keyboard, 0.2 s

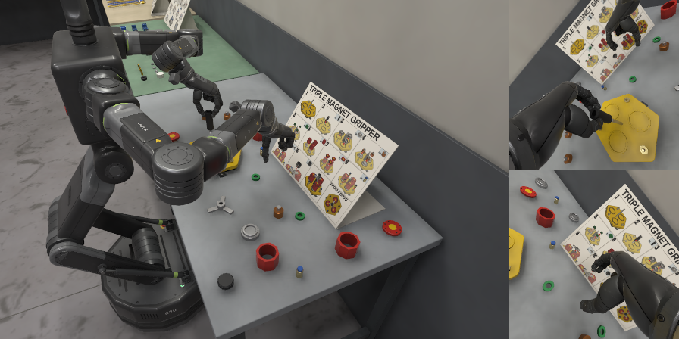R 64 635 833, 0 100 0, 66 0 75, 69, tips 15 5 125, 23 89 126, 6 89 125, -10 40 66, -22 39 59. L -156 577 976, 0 100 0, -99 0 -15, 16, tips 16 -30 124, 23 -61 125, 6 -61 125, -10 -42 56, -22 -41 51. Base. Camera 1597, 0 65 76, 100 0 0

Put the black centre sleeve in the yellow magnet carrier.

L> f5 x15
